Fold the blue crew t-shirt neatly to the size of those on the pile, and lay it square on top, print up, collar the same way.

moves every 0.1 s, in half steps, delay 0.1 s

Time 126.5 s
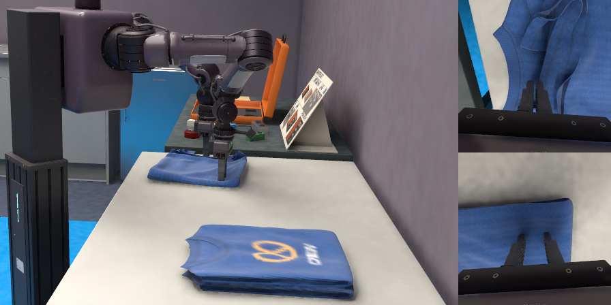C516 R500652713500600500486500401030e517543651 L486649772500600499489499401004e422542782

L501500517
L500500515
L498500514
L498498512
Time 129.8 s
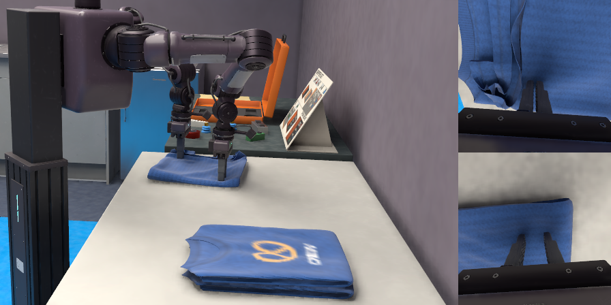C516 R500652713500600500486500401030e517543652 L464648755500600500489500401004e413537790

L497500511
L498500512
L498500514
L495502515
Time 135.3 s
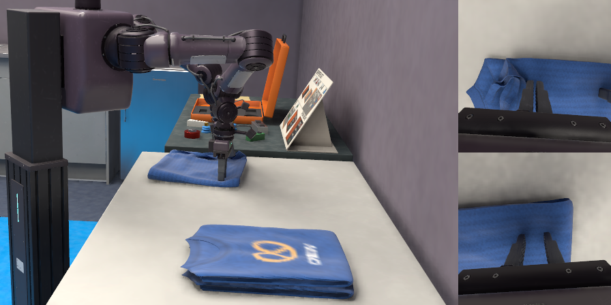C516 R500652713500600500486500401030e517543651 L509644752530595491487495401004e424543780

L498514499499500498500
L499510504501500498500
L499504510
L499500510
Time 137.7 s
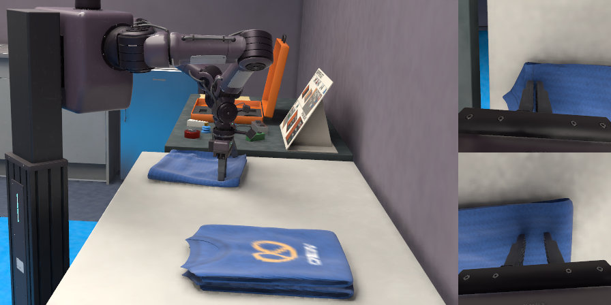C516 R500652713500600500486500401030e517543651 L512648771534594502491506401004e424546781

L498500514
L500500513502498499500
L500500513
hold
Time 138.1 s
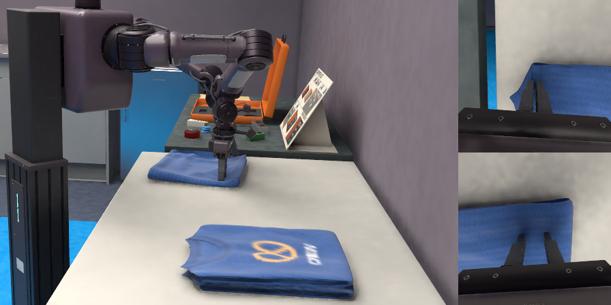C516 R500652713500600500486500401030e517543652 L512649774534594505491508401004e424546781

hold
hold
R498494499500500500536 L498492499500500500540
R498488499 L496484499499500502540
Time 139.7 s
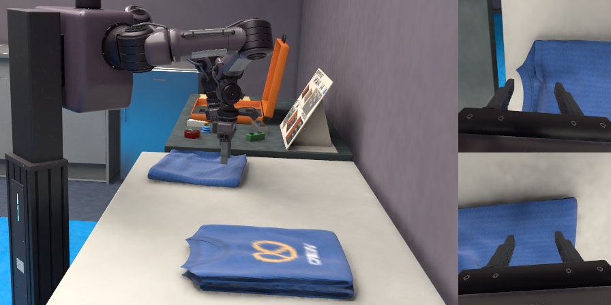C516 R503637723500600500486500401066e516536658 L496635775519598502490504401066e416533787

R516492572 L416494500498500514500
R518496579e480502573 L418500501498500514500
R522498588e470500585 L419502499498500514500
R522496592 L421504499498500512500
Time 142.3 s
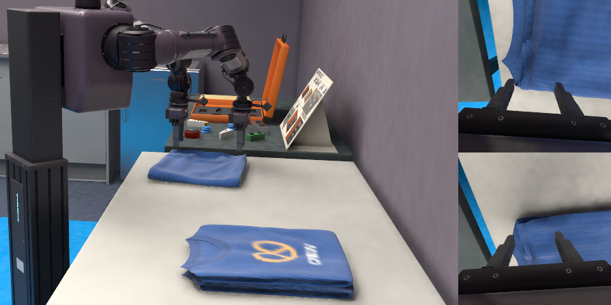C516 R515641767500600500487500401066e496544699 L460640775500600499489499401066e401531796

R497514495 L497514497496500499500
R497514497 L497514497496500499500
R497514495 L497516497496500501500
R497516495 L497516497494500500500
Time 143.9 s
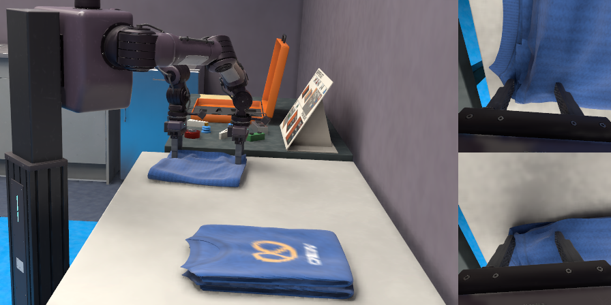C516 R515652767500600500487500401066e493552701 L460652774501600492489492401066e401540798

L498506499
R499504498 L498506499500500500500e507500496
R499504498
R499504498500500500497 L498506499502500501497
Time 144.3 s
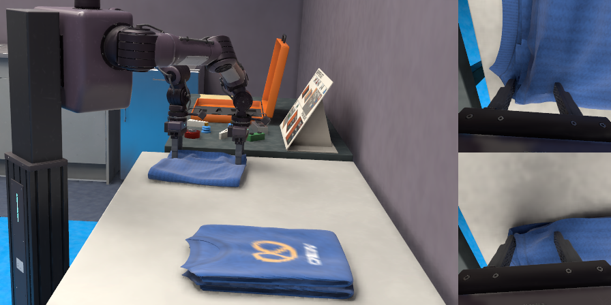C516 R515652767500600500486500401063e494552701 L460652774500600492489492401063e402539797

hold
R498504499502500501497 L498504501502500501497
hold
R499504498502500499497 L498506501502500501497
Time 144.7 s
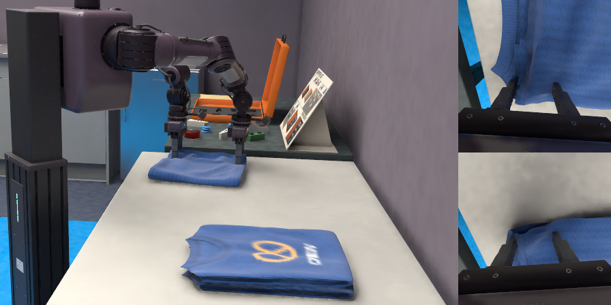C516 R515652767500600499486499401058e493552701 L460652774500600492489492401058e402539797

hold
R498504499502500501497 L498506501502500501497
hold
R498504499502500501497 L498506501502500501497
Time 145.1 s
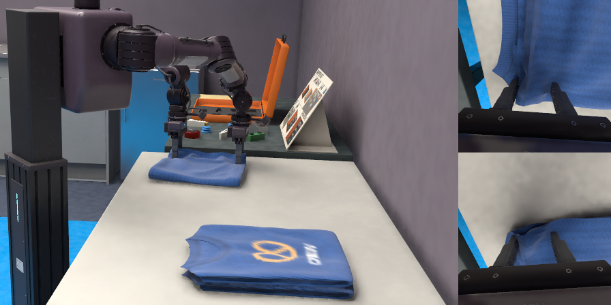C516 R515652767500600499486499401052e493552701 L460652774500600492489492401053e402539797

hold
R498504499502500501497 L499506502502498501497
hold
R498504499502500501497 L498506501502500501497
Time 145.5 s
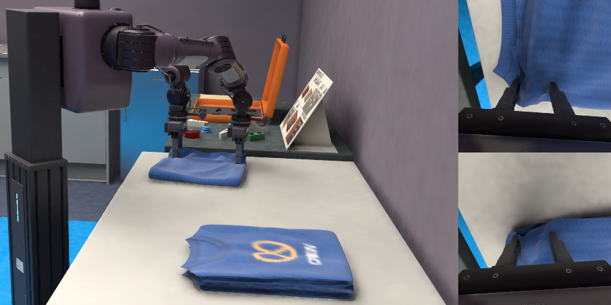C516 R515652767500600499486499401047e493552701 L460652774500600491489491401048e402539797

hold
R500504500502500501497 L498506501502500499497
hold
R499504498502500499490 L497506503502500501490
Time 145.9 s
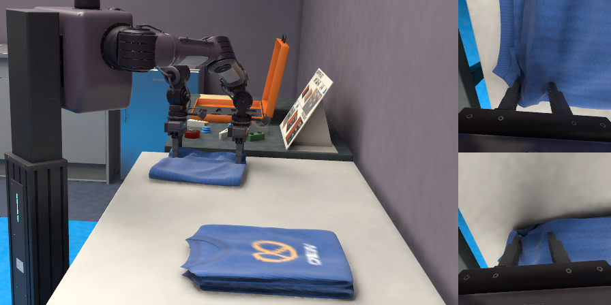C516 R515652767500600500486499401042e493552701 L460652774501600491489491401044e402539797

R499504498502500499490 L497506503502500501490
R499504498500500500490 L498506501504500501490
R498504499500500500490 L498506501504500501490
R498504499502500501490 L498508501502500501490
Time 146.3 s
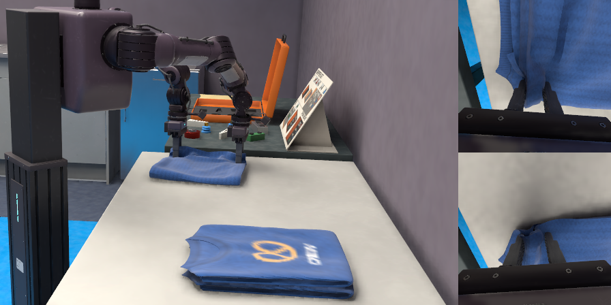C516 R515652767500600499486499401033e493552701 L460652774501600492488492401026e402539797

R499504498 L497506503502498501490
R501504498500500500490 L497508503502498501491
R501504498500500500490 L498508501502500501491
R499504498502500501492 L498508501502500501491
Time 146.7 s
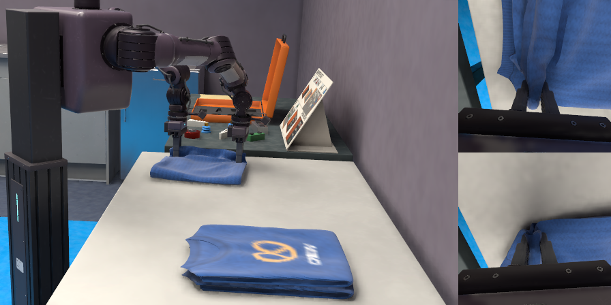C516 R515652767500600500486500401016e493552701 L460652774501600492489492401018e402539797

R499504498502500501492 L498508501
R501504498500500500494 L498508501501500502493
R501506498500500500494 L496508501501500502493
R499506498500500500495 L496508501500500500493
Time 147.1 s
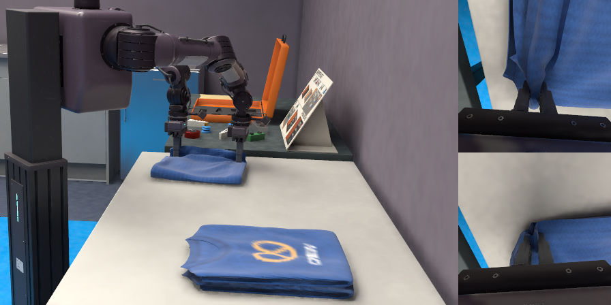C516 R515652767500600500486500401009e493552701 L460652774500600492489492401014e402539797

R499504498500500500495 L496508501500500500494
L496508501502500501494
L496508501501500502494
hold
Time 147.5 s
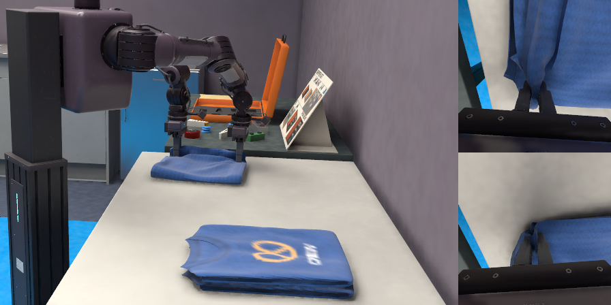C516 R515652767500600500486500401008e493552701 L460652774501600492488492401011e401539797

hold
L496508501502498501500
hold
R499502496 L496504501
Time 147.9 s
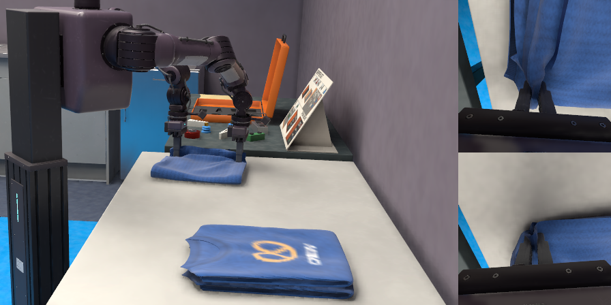C516 R515652767500600500486500401008e493552701 L460652774501600492489492401011e402539797

R499496496 L496498501
R500488494 L496490499
R498482491 L497482495504500501500
R497476489 L496476493
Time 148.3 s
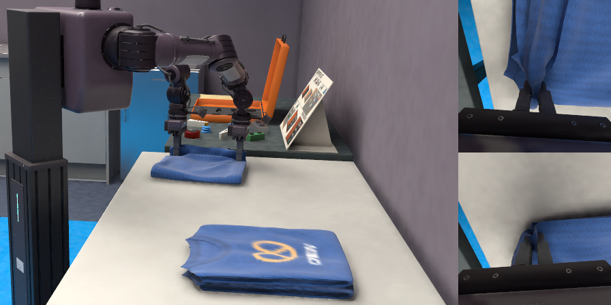C516 R515651767500600500486500401008e494551701 L460650774501600492489492401011e401538797

R498472487 L497472491
R498470487 L497470489502500501500
R498470487 L497468489
R496468484 L498466485504500501500e504478495
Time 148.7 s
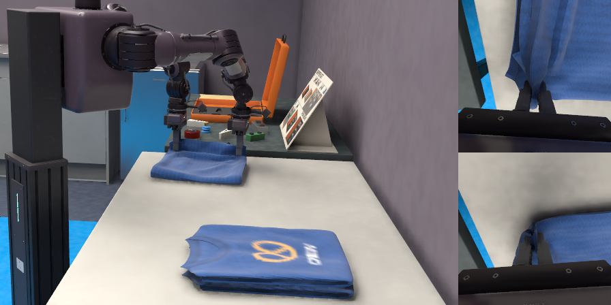C516 R514645765500600500486500401008e498547697 L459644772500600494489494401011e400535797

R496466480 L497466482e507474492
R496464478 L496466478504500501500e506480493
R496466478 L496466478504500499500
R496468480 L496468480504500499500
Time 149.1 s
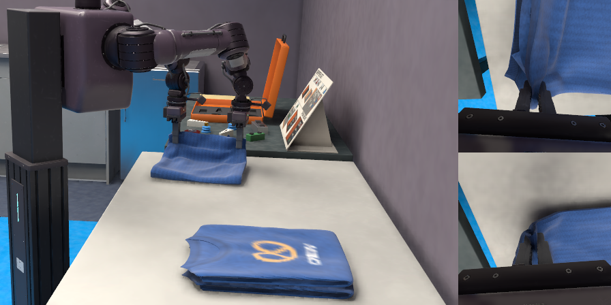C516 R514637761500600500486500401008e501541692 L459637768500600497489497401011e400530796

R496472480 L495470482504500501500
R496480484 L496478486
hold
hold
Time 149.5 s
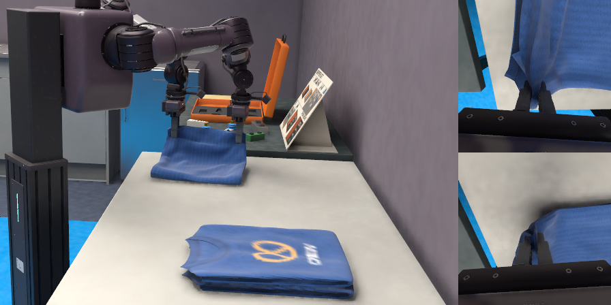C516 R513632758500600500486500401008e504537688 L458631765500600499489499401011e400527796

hold
hold
R499498498 L499498498
R498498499
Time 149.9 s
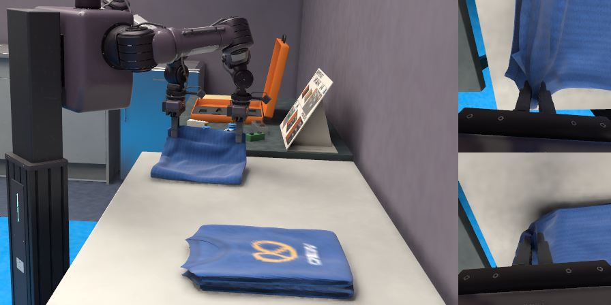C516 R513632758500600500486500401008e504537688 L458632766500600499489499401011e400527796

hold
hold
hold
R499498496 L499498498
R497490491 L498490493
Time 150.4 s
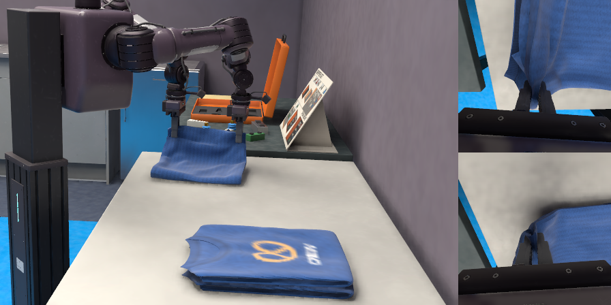C516 R513632758500600500486500401008e504537688 L458631765500600499489499401011e400527796

R496480486 L496482486
R497476482 L497476482
R498476479e504480487 L497476480
R497476480e505482485 L497476480
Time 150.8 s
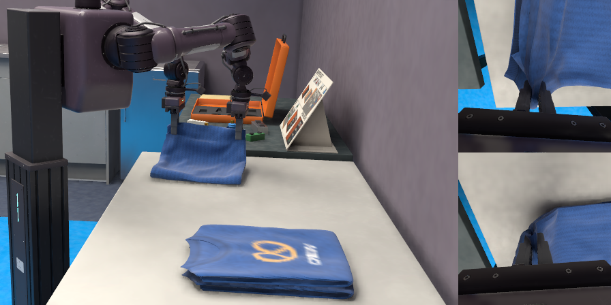C516 R513629756500600500486500401008e506535685 L458628763500600499489499401011e400525795

R497474480 L495474482
R496474480 L496474480e504482493
R496472478 L496474478
R497470476e503476482 L496472478
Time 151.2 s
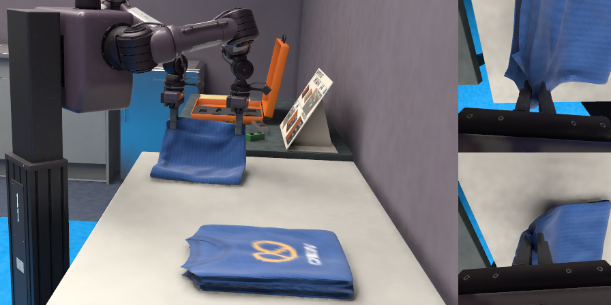C516 R512623752500600500486500401008e507531681 L458622759500600499489499401011e400522794

R497470476e499468483 L494470477
R495470475 L494470477
R495468475 L497468476
R495468475 L495468474
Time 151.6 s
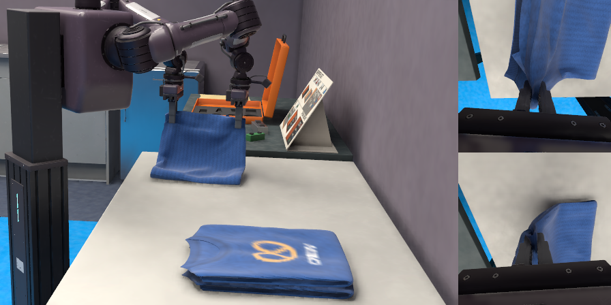C516 R512617746500600500486500401008e508525675 L457616754500600499489499401011e400519793

R495466474e500476479 L495466474
R494466471e494464477 L493466473
R494464471e495466475 L494466471
R492464471 L492466471e503468482
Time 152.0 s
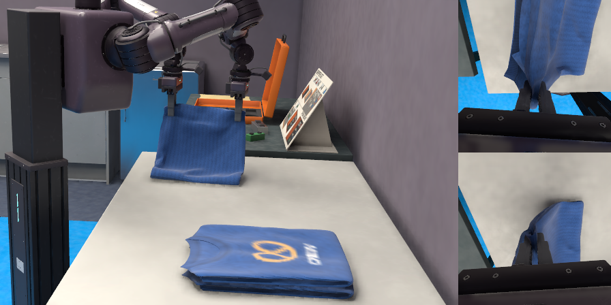C516 R511609741500600500486500401008e508519669 L456608748500600499489499401011e400516791

R492464471e497476476 L492466472e499458477
R494464471e490470476 L493464473e499468481
R495464474e492474479 L495464474
R494464477e494480479 L494464477
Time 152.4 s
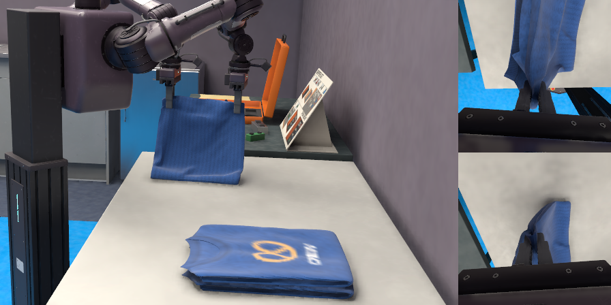C516 R510601734500600500486500401008e508512662 L455601742500600499489499401011e400508787

R494464479e495484482 L494464479500502500500
R496464480e491478483 L494464479
R496464480500502500500e484470483 L494464479e495472482
R496464480e486474483 L496464480e491464474
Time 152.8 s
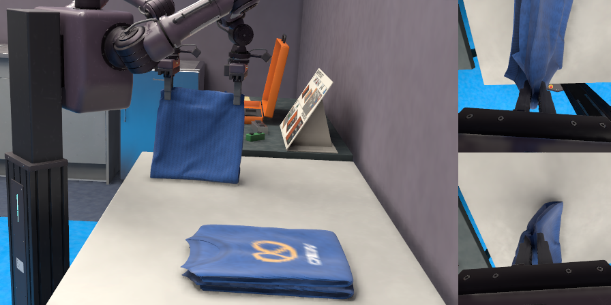C516 R509594730500600500486500401008e506507657 L454593737500600499488499401011e400505784

R495464482 L495464482e492472479
R494466484 L495466488500502500500e493482488
R496466486501502498500e486480490 L497468495
R495468488500506500500e480474490 L498468499500506500500
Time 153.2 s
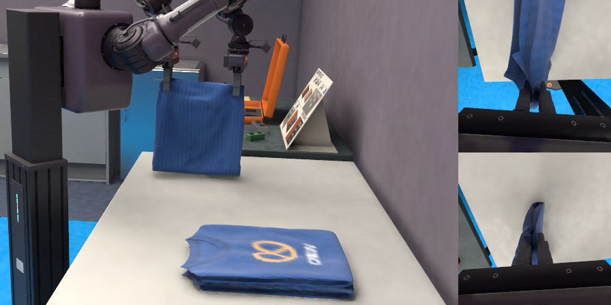C516 R509586726500600500485500401008e503503652 L454585734500600499488499401011e397498780

R493468488500510500500e483478493 L497468503500510500500
R493468488500512500500e490486493 L498468508500512500500e481478488
R493470489500512500500e487484494 L499470510500512500500e477470480
R495472490500514500500e484480497 L498472512500512500500e479476485
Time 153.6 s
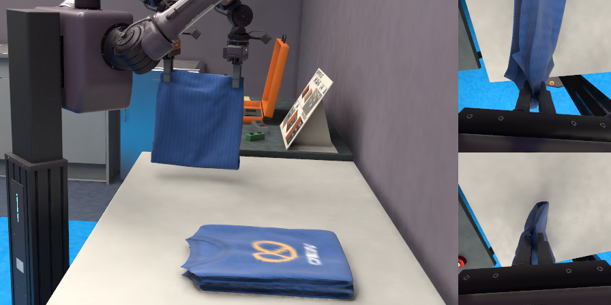C516 R508579723500600500477500403008e499497648 L454578736500600499479499402011e392492777

R495474490500514500500e484482497 L499474516500512500500
R494476492500512500500 L499480518500512500500
R492480491498512499500 L499482518500512500500
R492484491498514499500 L501484519502514499500
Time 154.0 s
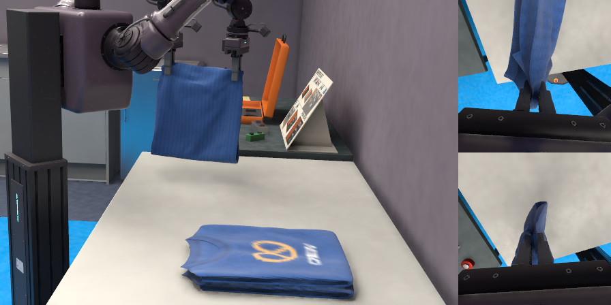C516 R507574722500600500468500405008e497494647 L455574739500600499471499404011e389490776

R492486493500516500500e490490497 L501486519502516501500
R490488493500516500500e489488497 L503488520500516500500
R488488492500516500500e490490497 L504488522500516500500
R489490495501516498500e494494498 L503490524500516500500
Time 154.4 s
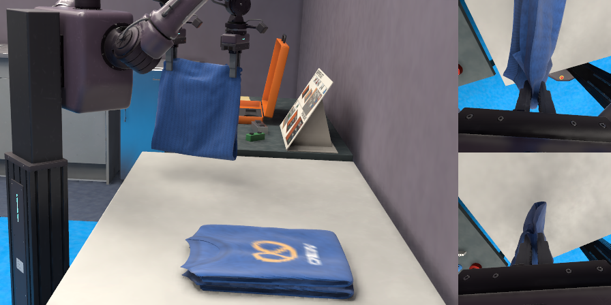C516 R506572720500600500457500409008e495492645 L456571744500600499460499408011e387489776

R489492495500516500500 L501492523500516500500
R489494497500516500500 L504492522500516500500
R489494497500514500500 L504494522500516500500
R489496497500514500500 L503498520502514499500
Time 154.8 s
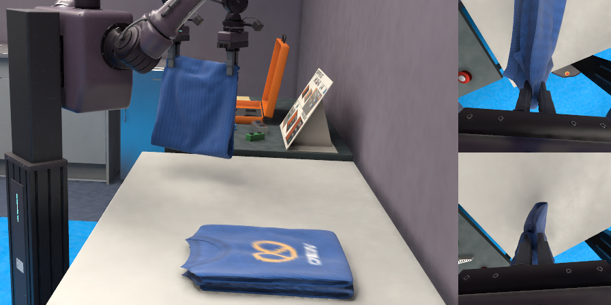C516 R504570720500600500447500415008e494491644 L457569749500600499449499414011e386488775

R488498498500514500500 L503498520502514499500
R488498498500514500500 L503498518500514500500
R490498499500514500500 L503498518500512500500
R490498499500512500500 L504498516500512500500
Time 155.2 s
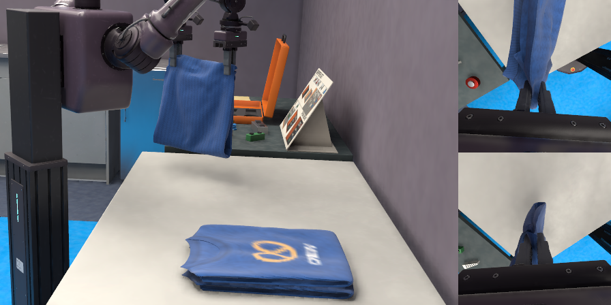C516 R502570719500600500438500421008e495492643 L458569754500600499440499420011e386488775

R488498498500512500500 L504498516500512500500
R488498498500512500500 L502500515500512500500
R490498499500512500500 L502500515500512500500
R490498499500510500500e494494505 L502498515500510500500
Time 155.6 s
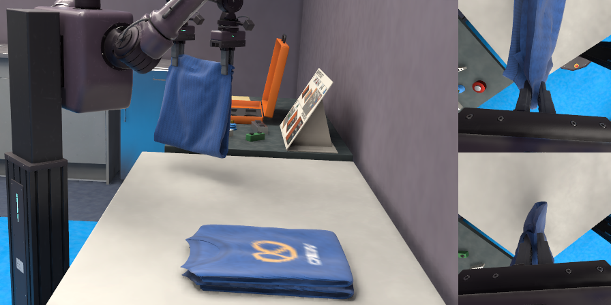C516 R500570719500600500431500427008e495492643 L460569757500600499433499426010e386488775

R490498499500510500500e489490503 L502498513500510500500
R490498499500510500500e491492503 L503498511501510498500
R490498499500508500500e493492504 L503500511501508498500
R492500498 L500500506500506500500
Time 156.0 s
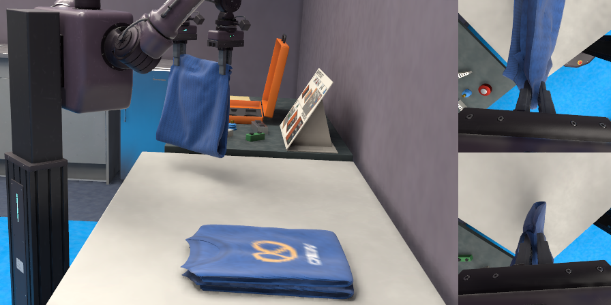C516 R499570720500600500426500433008e493491643 L461569760500600499428500430010e386488774

R496500499500502500500
hold
hold
hold
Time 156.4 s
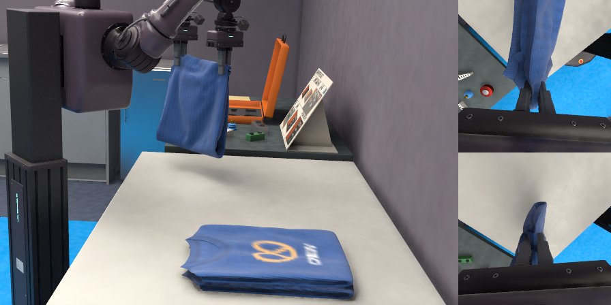C516 R498570720500600500425500433008e493490643 L461569761500600499427499432010e386488774

hold
L496498499
L496498501
R498496499
L496498499
R496498499
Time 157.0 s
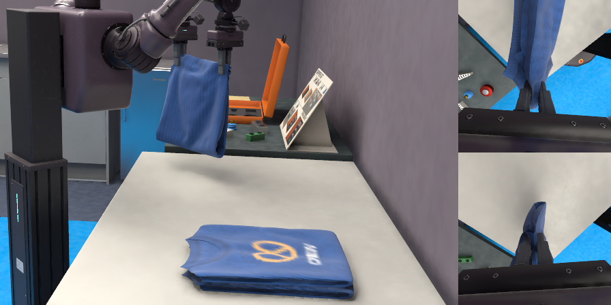C516 R498570720500600500425500433008e493490643 L461569761500600499427499432010e386488774

hold
hold
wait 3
B499495495
B497488487
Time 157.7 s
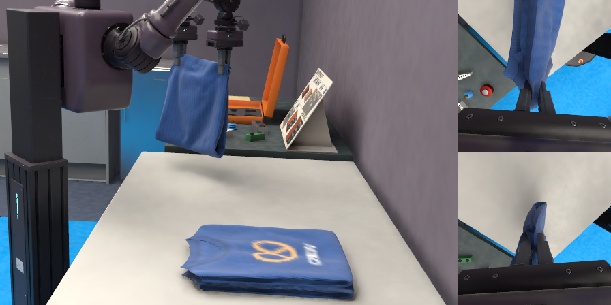C516 R498570720500600500425500433008e493490643 L461569761500600499427499432010e386488774

B494479479
B491472471
B489464463
B487458457
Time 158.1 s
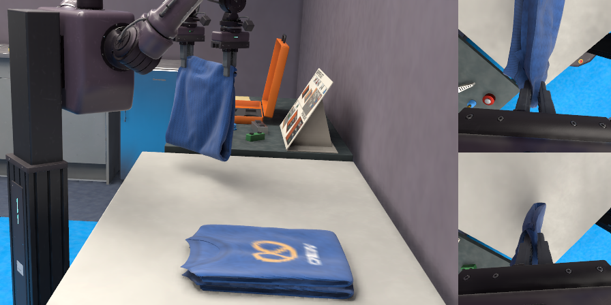C516 R504570706500600500421500438008e494490628 L469569750500600499423499436010e396488767

L498498498502500500500 B485453451
B484449446
B483445442
B481443439
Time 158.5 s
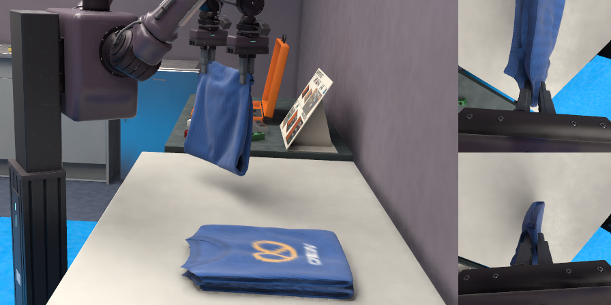C516 R517570663500600500412500453008e493490583 L490569712500600500413500450010e423487738

B480441437
B480440437
B480440437
B481442439
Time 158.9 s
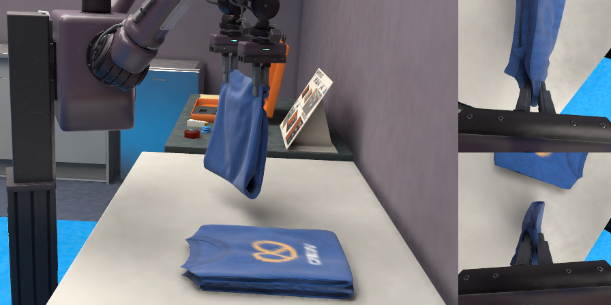C516 R522570618500600500405500468008e486490550 L504569671500600500406500466010e440487713

B482445441
B483449445
B485453451
B487458457
